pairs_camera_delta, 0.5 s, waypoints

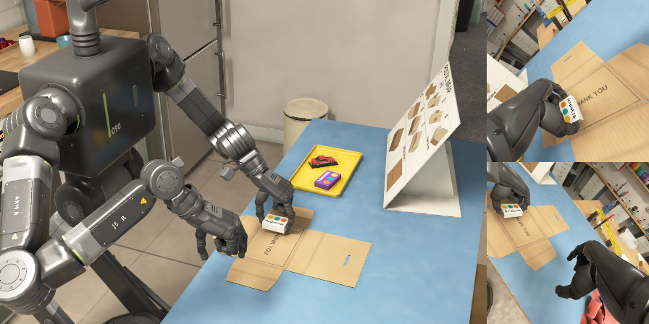R -42 188 1186, 3 86 50, 100 -4 1, 40, tips 15 9 125, 15 84 125, 6 44 75, -10 40 67, -21 39 59. L 80 147 1423, 3 86 50, -92 -18 35, 35, tips 15 -12 124, 15 -80 126, 6 -45 63, -10 -42 56, -22 -41 51. Base. Camera 869, -3 -87 -50

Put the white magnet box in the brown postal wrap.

R: position x=+0 y=+0 z=+0 rotation rx=-0.1 ry=+0.0 rz=+0.0 grip=+1 thumb thumb_x=-1 thumb_y=+0 thumb_z=+0 index index_x=+0 index_y=+0 index_z=+0 middle middle_x=+0 middle_y=+0 middle_z=+0 ring ring_x=+0 ring_y=+0 ring_z=+0 little little_x=+0 little_y=+1 little_z=+0 | L: position x=+0 y=+7 z=+4 rotation rx=-0.1 ry=+0.2 rz=+0.0 grip=+5 thumb thumb_x=+0 thumb_y=+4 thumb_z=+0 index index_x=+0 index_y=-4 index_z=+0 middle middle_x=+0 middle_y=+0 middle_z=+1 ring ring_x=+0 ring_y=+1 ring_z=+1 little little_x=+1 little_y=+1 little_z=+1 | base forward=+0 left=+0 turn_left=+0.0
